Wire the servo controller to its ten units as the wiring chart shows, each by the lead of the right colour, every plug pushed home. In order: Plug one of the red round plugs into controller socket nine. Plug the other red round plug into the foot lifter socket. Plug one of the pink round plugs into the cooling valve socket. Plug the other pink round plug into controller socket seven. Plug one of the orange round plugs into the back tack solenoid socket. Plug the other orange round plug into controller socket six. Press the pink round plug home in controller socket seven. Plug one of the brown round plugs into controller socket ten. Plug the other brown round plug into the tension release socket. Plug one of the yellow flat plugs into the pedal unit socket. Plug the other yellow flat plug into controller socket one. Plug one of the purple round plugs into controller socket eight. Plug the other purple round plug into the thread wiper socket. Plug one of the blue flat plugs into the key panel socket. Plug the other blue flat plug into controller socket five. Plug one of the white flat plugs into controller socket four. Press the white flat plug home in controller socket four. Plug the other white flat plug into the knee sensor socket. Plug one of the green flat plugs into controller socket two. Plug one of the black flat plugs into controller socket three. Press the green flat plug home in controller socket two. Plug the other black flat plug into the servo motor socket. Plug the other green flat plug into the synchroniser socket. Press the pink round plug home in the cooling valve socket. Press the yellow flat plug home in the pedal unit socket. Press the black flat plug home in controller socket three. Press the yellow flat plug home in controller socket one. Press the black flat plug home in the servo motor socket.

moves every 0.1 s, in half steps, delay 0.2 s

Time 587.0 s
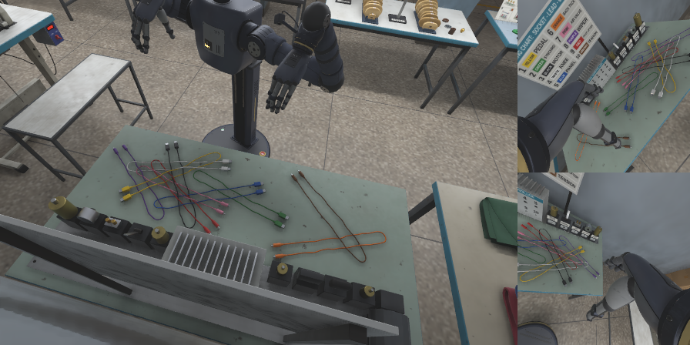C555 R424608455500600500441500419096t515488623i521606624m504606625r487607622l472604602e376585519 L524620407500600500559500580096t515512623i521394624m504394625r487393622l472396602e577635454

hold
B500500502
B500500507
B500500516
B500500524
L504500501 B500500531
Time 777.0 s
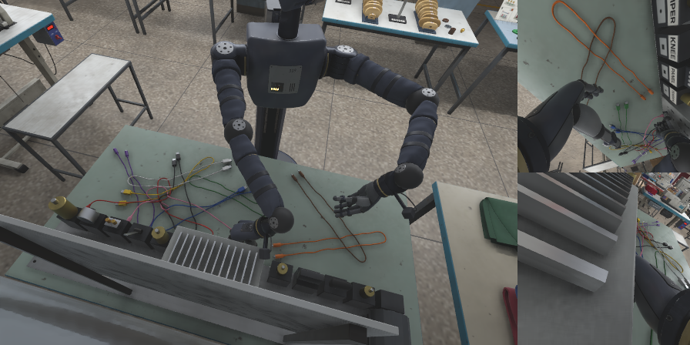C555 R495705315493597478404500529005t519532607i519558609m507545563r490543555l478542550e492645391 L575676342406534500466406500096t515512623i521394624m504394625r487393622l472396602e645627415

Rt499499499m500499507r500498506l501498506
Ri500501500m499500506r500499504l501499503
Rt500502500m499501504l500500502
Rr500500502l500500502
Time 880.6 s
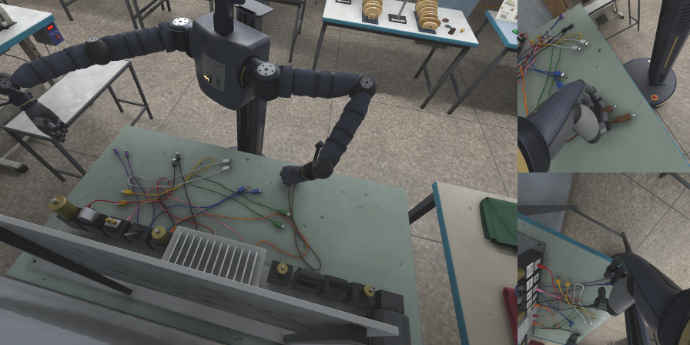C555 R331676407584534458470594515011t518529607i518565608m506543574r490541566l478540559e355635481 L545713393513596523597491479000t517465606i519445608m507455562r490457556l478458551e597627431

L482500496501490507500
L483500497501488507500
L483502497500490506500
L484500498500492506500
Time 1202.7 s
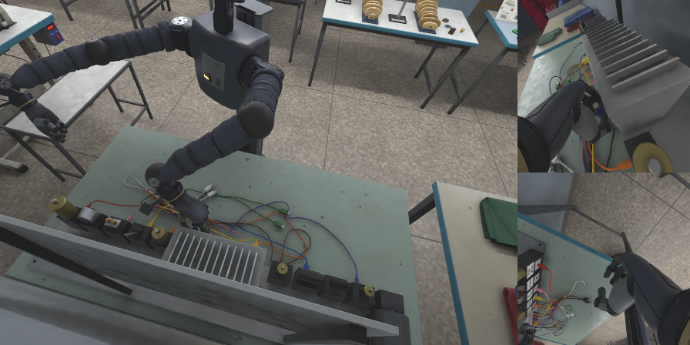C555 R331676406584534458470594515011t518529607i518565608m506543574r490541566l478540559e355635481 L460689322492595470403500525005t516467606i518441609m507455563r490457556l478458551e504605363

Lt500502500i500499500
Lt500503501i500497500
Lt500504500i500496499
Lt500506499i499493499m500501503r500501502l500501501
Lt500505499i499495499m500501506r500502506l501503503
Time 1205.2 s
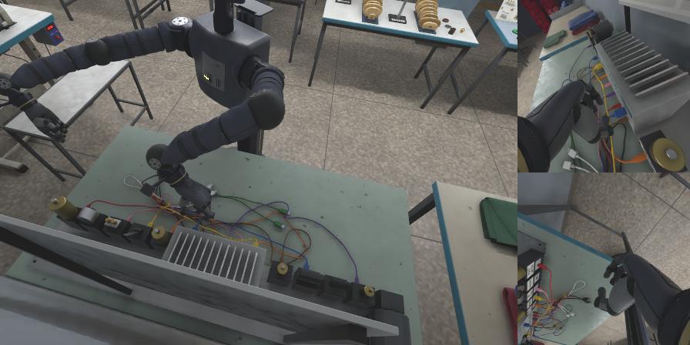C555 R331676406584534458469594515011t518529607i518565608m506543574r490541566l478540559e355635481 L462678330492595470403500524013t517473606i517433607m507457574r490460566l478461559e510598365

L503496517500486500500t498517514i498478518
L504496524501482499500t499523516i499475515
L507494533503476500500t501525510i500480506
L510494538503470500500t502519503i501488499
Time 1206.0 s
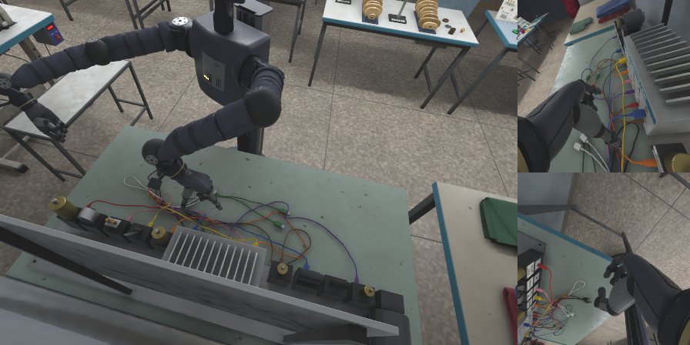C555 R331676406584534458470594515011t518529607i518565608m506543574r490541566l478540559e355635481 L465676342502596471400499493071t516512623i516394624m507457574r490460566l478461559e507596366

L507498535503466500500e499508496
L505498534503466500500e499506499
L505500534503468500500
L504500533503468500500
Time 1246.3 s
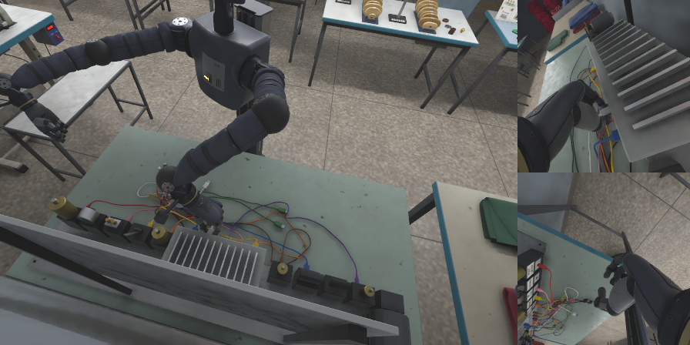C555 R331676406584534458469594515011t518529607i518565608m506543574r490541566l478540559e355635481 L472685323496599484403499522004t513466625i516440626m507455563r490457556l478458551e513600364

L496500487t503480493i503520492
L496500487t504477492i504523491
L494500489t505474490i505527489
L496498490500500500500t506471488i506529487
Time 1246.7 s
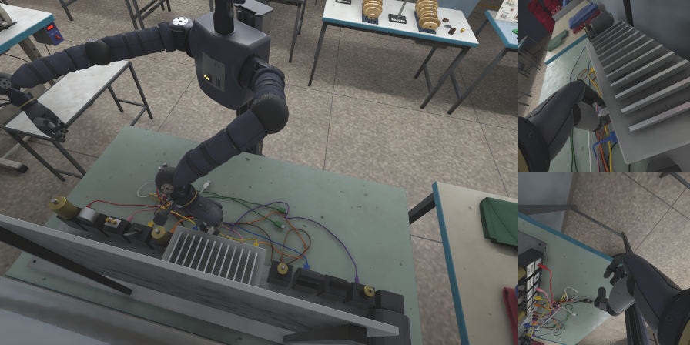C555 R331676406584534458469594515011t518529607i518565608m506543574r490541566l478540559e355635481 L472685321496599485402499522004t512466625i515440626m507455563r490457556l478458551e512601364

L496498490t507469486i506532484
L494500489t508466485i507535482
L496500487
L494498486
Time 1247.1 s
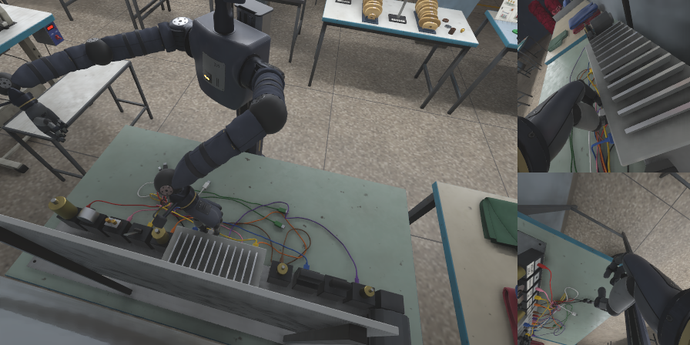C555 R331675407584534458469594515011t518529607i518565608m506543574r490541566l478540559e355635481 L472685321496599485402500522003t511465624i515439626m507455563r490457556l478458551e511601364

hold
L494498486
hold
L493500487t511467485
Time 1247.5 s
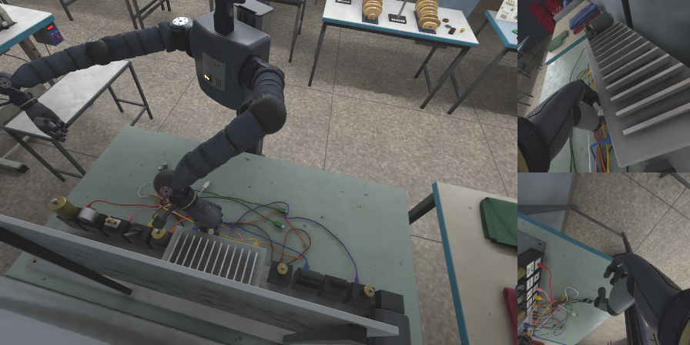C555 R331675407584534458469594515011t518529607i518565608m506543574r490541566l478540559e355635481 L472685320497599486402500522002t510464624i515440626m507455563r490457556l478458551e511601364

L493500487
hold
Lt513467485
L493500484
hold
L493498487
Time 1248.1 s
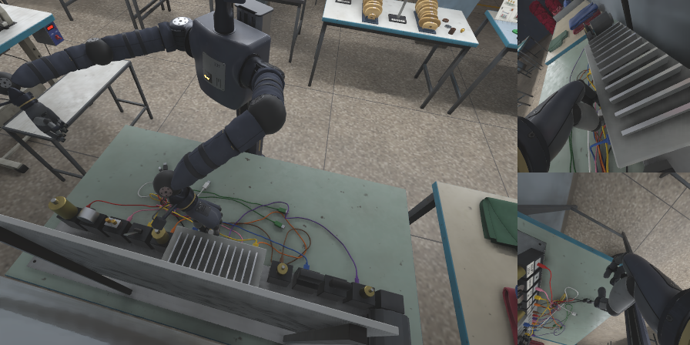C555 R331675407584534458469594515011t518529607i518565608m506543574r490541566l478540559e355635481 L472685320497599486402500522002t509464624i515440626m507455563r490457556l478458551e511601364

hold
L494500486t514467485i507534483
hold
hold
L493500484
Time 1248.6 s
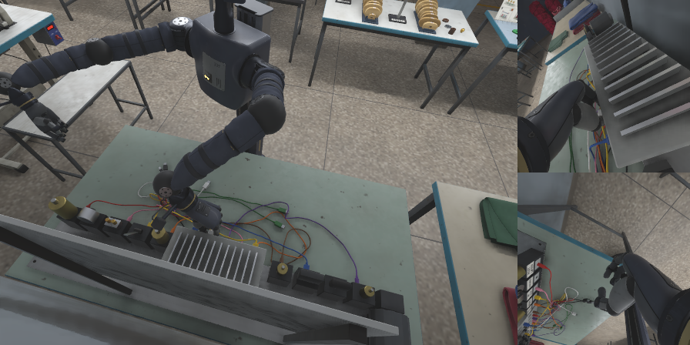C555 R331675407584534458469594515011t518529607i518565608m506543574r490541566l478540559e355635481 L472685320497599486402500522002t509464624i515440626m507455563r490457556l478458551e511601364

Lt515466484
Lt510466484
hold
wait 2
Lt512465483i507536481
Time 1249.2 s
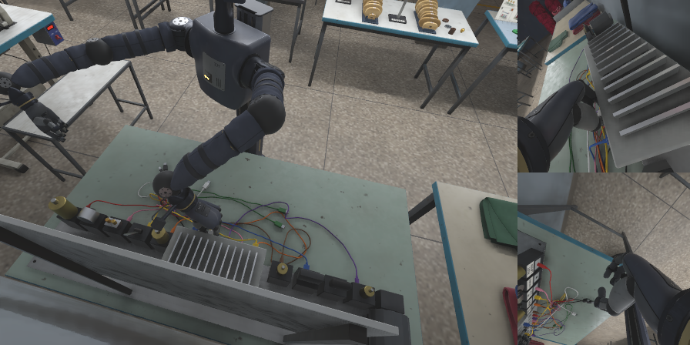C555 R331675407584534458469594515011t518529607i518565608m506543574r490541566l478540559e355635481 L472685319497599486402500522002t507464624i515439626m507455563r490457556l478458551e510601364

L493498487496502501500t513464482i508538480
L494498486493502504500
L494500486490502504500i508538479
L494500486491502503500
L493498484491502503500
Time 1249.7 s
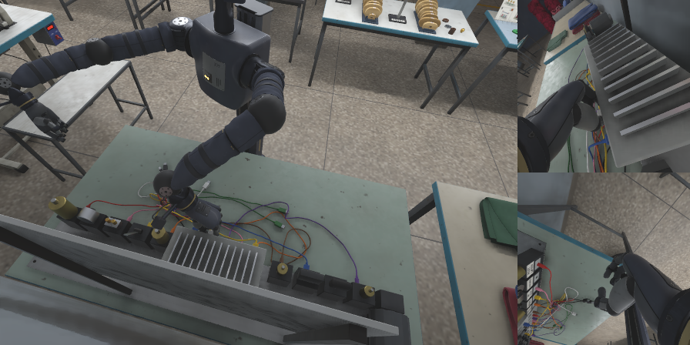C555 R331675407584534458469594515011t518529607i518565608m506543574r490541566l478540559e355635481 L471685319496598482402500522002t507464624i515439626m507455563r490457556l478458551e511601364

L494498483491502503500
L493500484490502504500
L493500484491502503500
hold
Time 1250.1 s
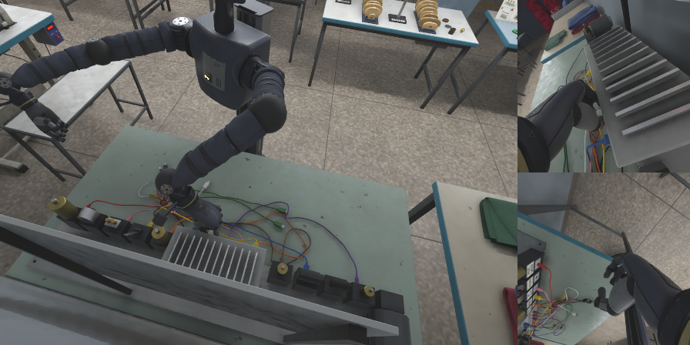C555 R331675407584534458469594515011t518529607i518565608m506543574r490541566l478540559e355635481 L471686319495597478402500522001t507463624i515439626m507455563r490457556l478458551e511600364

L493498484496502501500
L493498484
Lt516464482
Lt513464482
L494498483
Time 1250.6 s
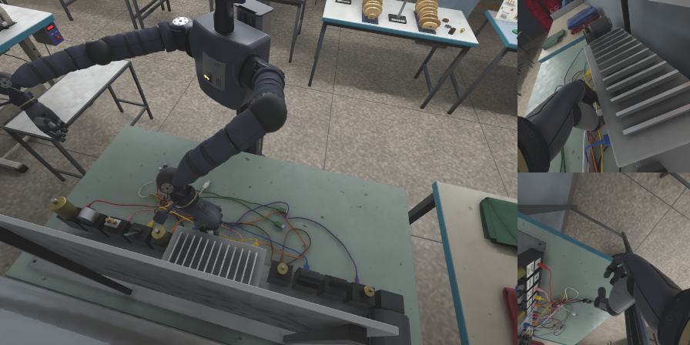C555 R331675407584534458469594515011t518529607i518565608m506543574r490541566l478540559e355635481 L471685318494597476402500522001t506463623i515439626m507455563r490457556l478458551e511600364

hold
L493500484
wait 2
L494500483
hold
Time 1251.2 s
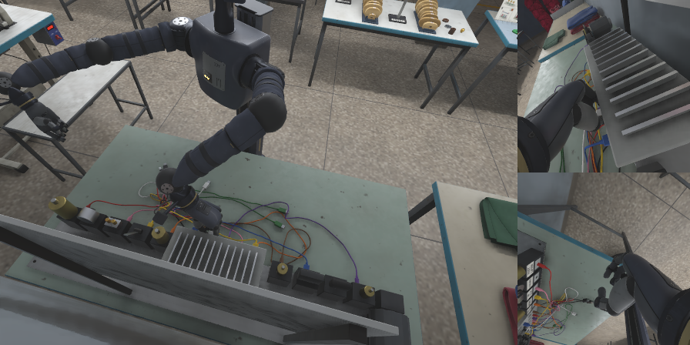C555 R331675407584534458469594515011t518529607i518565608m506543574r490541566l478540559e355635481 L471685318494597476402500522001t504463623i515439626m507455563r490457556l478458551e511600364

hold
L494500486
L496500490
L496500496
L499500501
L499498504
L499498507
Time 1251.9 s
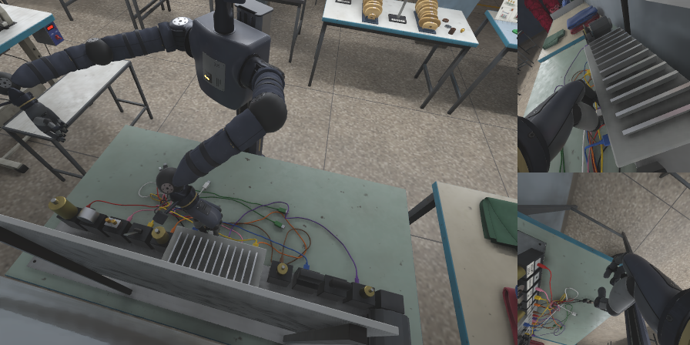C555 R331675407584534458469594515011t518529607i518565608m506543574r490541566l478540559e355635481 L471685318494597475402500522001t505463623i515439626m507455563r490457556l478458551e512600364

L500498508
L500498508
hold
Lt510464482
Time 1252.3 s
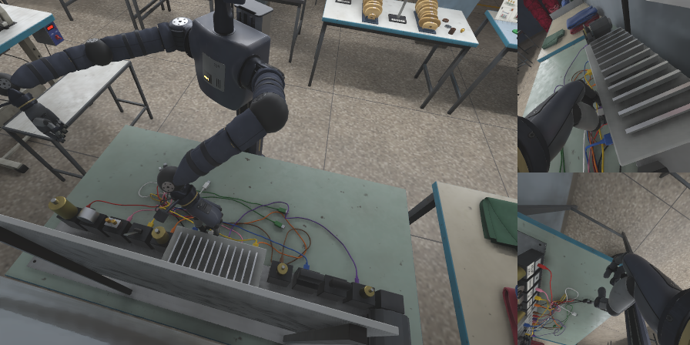C555 R331676406584534458469594515011t518529607i518565608m506543574r490541566l478540559e355635481 L471685319494596475403499522002t508463624i516439626m507455563r490457556l478458551e512599364

hold
L499498504
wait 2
L499500507t507470487i505532485
L500500508t503488496i502513496
L501500510t500501500i500499500
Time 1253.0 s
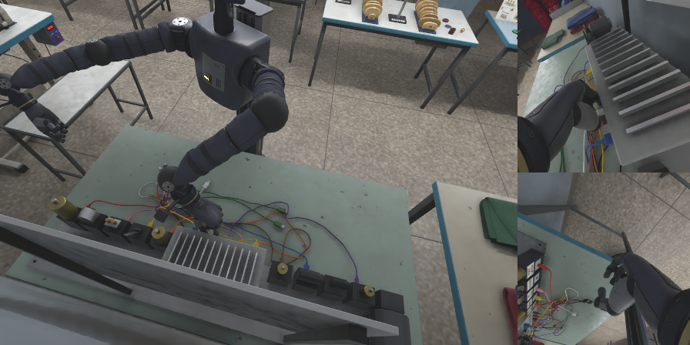C555 R331676406584534458469594515011t518529607i518565608m506543574r490541566l478540559e355635481 L471685319494596475403499522002t507463624i516439626m507455563r490457556l478458551e512599364

L501498510t500502500i499498500
L503494511t499503500i499497500
L503490509t499503499i499497499
L503484506t502509500i499493499m500500503r500500503l500500502
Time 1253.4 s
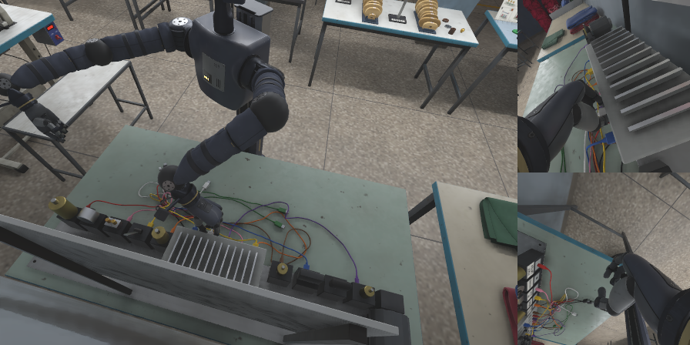C555 R331676406584534458470594515011t518529607i518565608m506543574r490541566l478540559e355635481 L471685320493597475403499523006t508466624i516436627m507455563r490457556l478458551e513599365

L501480504t505507500i499496499m500502507r500501504l500502505
L503476506t506505501i500499500m500502508r500502507l500501503
L503472509i500502500m500502505r500501504l501502505
L503470514t502500500m500501503r500500503
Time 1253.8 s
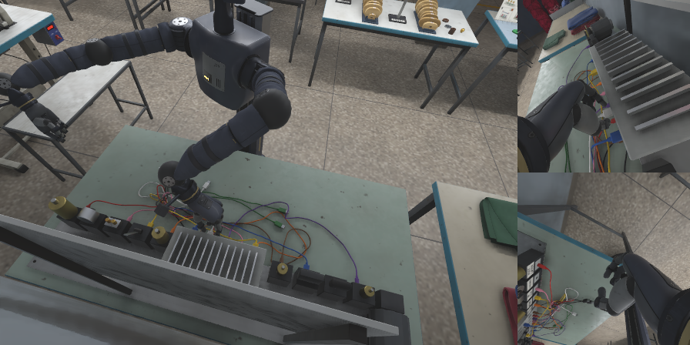C555 R331676406584534458470594515011t518529607i518565608m506543574r490541566l478540559e355635481 L472682321493597475403499523015t511474624i515431626m507456568r490458560l478459555e514596366

L504470518t501499500m499500502r500500502
L507476524l500500502
L507482524m500499502r500500502
L504490516t501500500r500501501
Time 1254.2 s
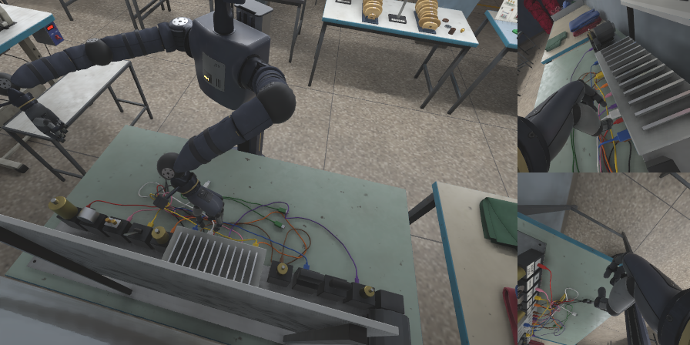C555 R331676406584534458470594515011t518529607i518565608m506543574r490541566l478540559e355635481 L473676325493597475403499523014t514474624i515432626m506457572r490459564l479461558e517593368

Lr500501501
hold
hold
Lt500501500i500498500
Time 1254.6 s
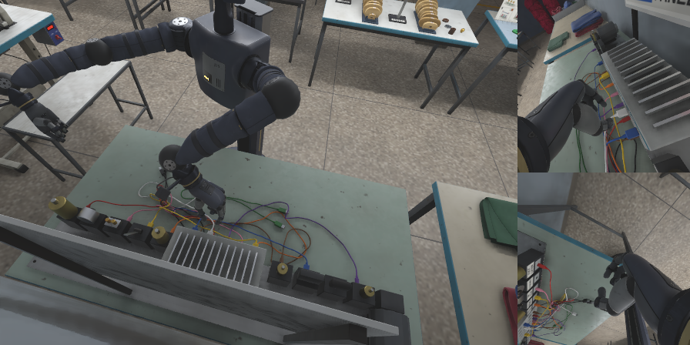C555 R331676406584534458470594515011t518529607i518565608m506543574r490541566l478540559e355635481 L473674327493597475403499523014t515474624i515432626m507457574r490460566l479461560e518592368

Lt500509502i499489502
Lt500522502i499476501
Lt500532499i500471498
Lt500528497i501475496
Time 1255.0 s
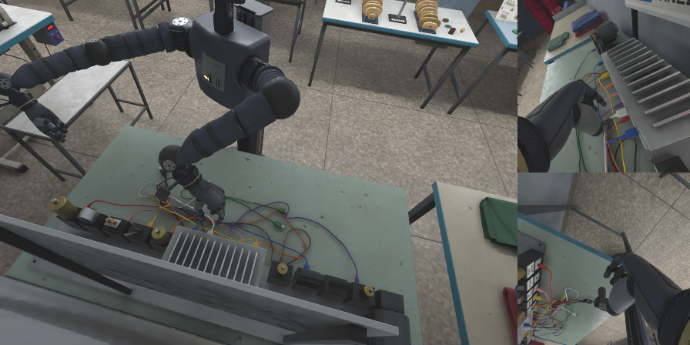C555 R331676406584534458469594515011t518529607i518565608m506543574r490541566l478540559e355635481 L473674327493597475403499523024t515479626i515425627m507456574r490460566l479461560e518592368

Lt500517497
hold
hold
Lt500501500
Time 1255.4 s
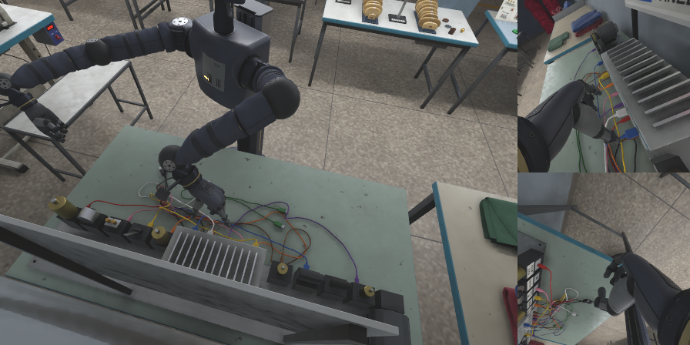C555 R331676406584534458469594515011t518529607i518565608m506543574r490541566l478540559e355635481 L473674327493597475403499523070t515511623i515395624m507456574r490460566l479461560e518592368

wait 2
L500502500t500492502i499513502
L499504499t500486502i499516500
L500506497t500486501i500514496
L499508496i500511487
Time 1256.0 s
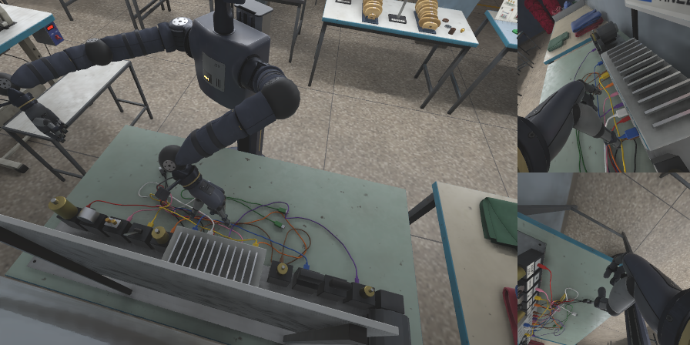C555 R331676406584534458469594515011t518529607i518565608m506543574r490541566l478540559e355635481 L473674327493597475403499523064t515508624i515403626m507456574r490460566l479461560e518592368

L499510496i501511484
L500512494500502500500i501510488
L499512493t500500497i502510495
L497512494500502500500t500495493i501510499
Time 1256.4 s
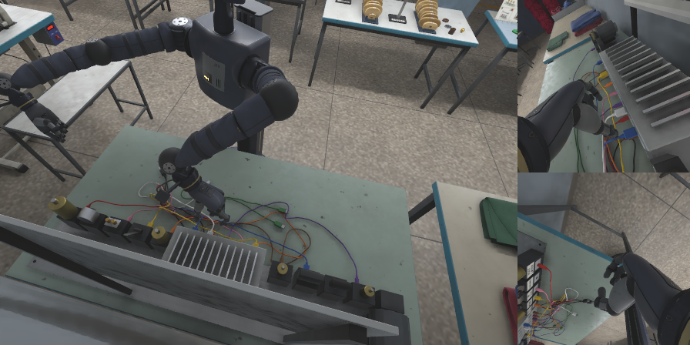C555 R331676406584534458469594515011t518529607i518565608m506543574r490541566l478540559e355635481 L473676326493597475403499523042t515495626i515422610m507456574r490460566l479461560e517593367

L497514497t501489485i502512500
L499516499t501490484i501505500
L500514500t501491489i501505500
L501514499t501491495i500503500
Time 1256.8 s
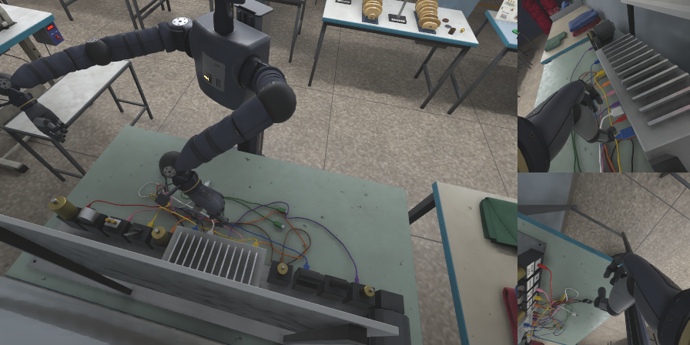C555 R331676406584534458469594515011t518529607i518565608m506543574r490541566l478540559e355635481 L473679325493597475403499524026t516486614i518435608m507456574r490460566l479461560e516594367

L501514499t501489499i500503500e500512494
L500514500t501490500
L500514500t500495500i500502499
L500514500t500496497i501508496m500500498r500500498l500500498
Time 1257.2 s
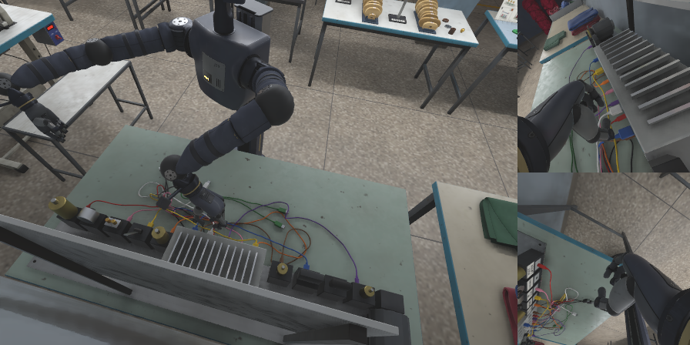C555 R331676406584534458469594515011t518529607i518565608m506543574r490541566l478540559e355635481 L473682325493597475403500524012t517475607i518438608m507456574r490460566l479461560e515596366

L500512500t500498499i500501500m499500500r500500501l501500500
L501510501t500497500i499498501m500500501r500500501l500500501
L501508501t501496499i500501499m499500500r499500500l501500500
L500506500t500499501i499498501m500500501r499500500l500500501
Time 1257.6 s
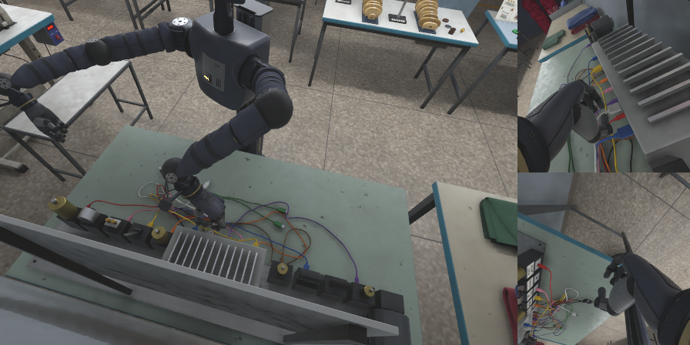C555 R331676406584534458469594515011t518529607i518565608m506543574r490541566l478540559e355635481 L473685325493597475403499524005t517469605i518442607m506457573r490460566l479461559e514597365

Lt500500501i500498501l500501500
Ll500500501
Lr501500500l500500499
Ll500499500
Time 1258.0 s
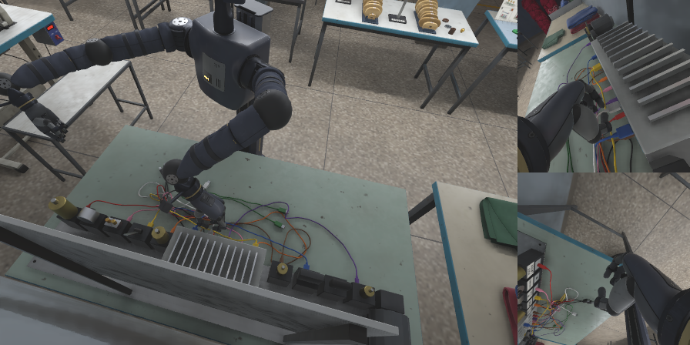C555 R331676406584534458469594515011t518529607i518565608m506543574r490541566l478540559e355635481 L473686325493597475403500524004t518467606i518439608m506457575r489460566l479461560e514598365

hold
L501502501
L503506503499502499500
L503508503l500501500
L501508501
L500510500
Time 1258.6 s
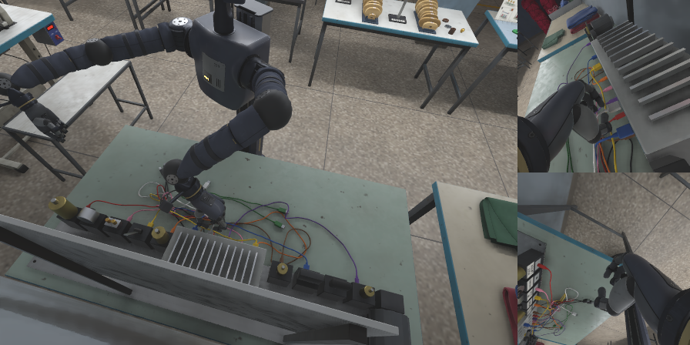C555 R331676406584534458469594515011t518529607i518565608m506543574r490541566l478540559e355635481 L473687325494596475403500525005t518467607i518439608m506457575r490460566l479460560e514598365

L500510500
L500508500
L501508501
hold
